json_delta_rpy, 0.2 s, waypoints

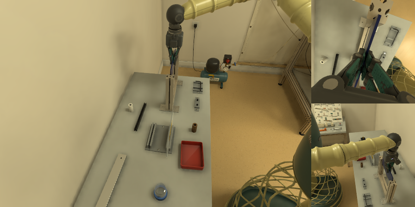R 780 -344 245, 1 0 -100, -98 -19 -1, 4. Base. Camera 530 510 799, 28 -65 -71, -93 -36 -3

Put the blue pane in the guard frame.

{"arm": {"position": {"x": 0.2, "y": -1.0, "z": -41.7}, "rotation": {"roll": -0.2, "pitch": 0.0, "yaw": -0.3}, "grip": 0.00}, "base": {"forward": 0.2, "left": 0.0, "turn_left": 0.0}}
